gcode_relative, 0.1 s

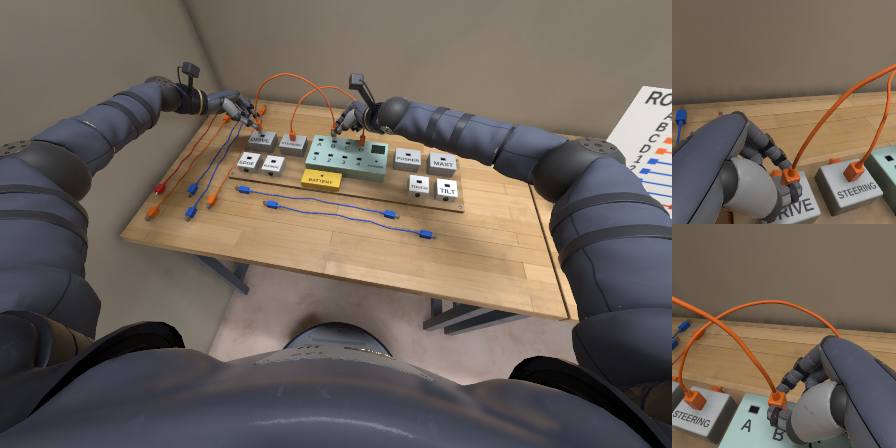R 693 52 859, 8 70 -71, 99 -11 0, 3, tips 15 34 124, 16 59 125, 7 45 63, -10 42 56, -22 42 51. L 707 290 856, -7 -70 -71, -99 10 0, 4, tips 16 -33 124, 16 -60 126, 7 -45 63, -11 -43 56, -22 -42 51. Base. Camera 117 6 1296, 51 4 -86, 8 -100 0

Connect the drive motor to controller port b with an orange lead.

T1 G91 G1 X0.0 Y0.0 Z0.0 A0.0 B0.0 C0.0 S0.0
T2 G91 G1 X0.0 Y0.0 Z0.0 A0.0 B0.0 C0.0 S0.0
